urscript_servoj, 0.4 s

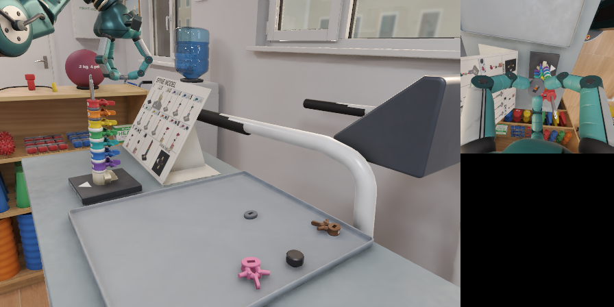R joints -45 44 83 -38 -105 -131, 495 318 1154, 1 -1 -100, -93 37 -1, 28, tips 0 -23 136, 19 11 136, -19 11 136. Torso joints 840. Base. Camera 272 -439 1231, 55 77 -31, 82 -57 4
servoj([-0.7837, 0.7683, 1.4573, -0.6714, -1.8375, -2.2914])
rq_move(207)
set_thumb([0.000, -0.023, 0.136])
set_index([0.019, 0.011, 0.136])
set_middle([-0.019, 0.011, 0.136])
set_torso([0.840])
set_base([0.000, 0.000, 0.0000])

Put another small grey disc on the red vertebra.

servoj([-0.8760, 0.7747, 1.5446, -0.5769, -1.8182, -2.4786])
rq_move(213)
set_thumb([0.000, -0.021, 0.135])
set_index([0.018, 0.009, 0.135])
set_middle([-0.018, 0.009, 0.135])
set_base([0.000, 0.000, 0.0005])
